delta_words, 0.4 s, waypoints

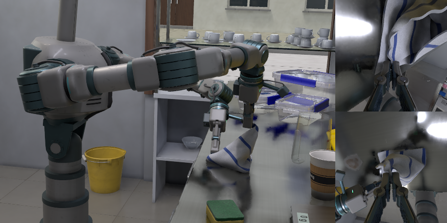R 246 363 1394, 4 96 28, -33 28 -90, 2. L 164 481 1489, -12 70 -71, -12 -72 -69, 2. Base. Camera 501, 1 24 97, 100 -3 0

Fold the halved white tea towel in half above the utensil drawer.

R right 23 down 21 away 10 tipnear 2 close 2 L down 1 tipaway 0 close 1 B500500500
